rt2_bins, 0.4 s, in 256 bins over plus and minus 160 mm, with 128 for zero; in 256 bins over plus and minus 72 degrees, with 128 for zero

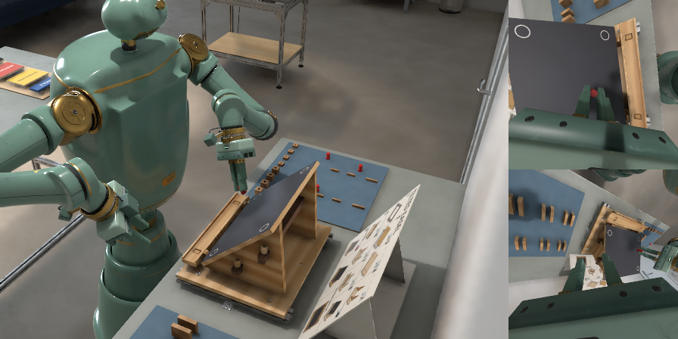R 394 -373 314, 20 52 -83, -67 69 26, 32. L 405 -17 218, 40 -33 -86, -83 26 -49, 12. Base. Camera 995 -966 1037, -41 71 -56, 86 52 2

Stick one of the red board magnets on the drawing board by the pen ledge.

0 128 128 128 128 128 128 181 119 67 109 137 120 108 235 128 128 128
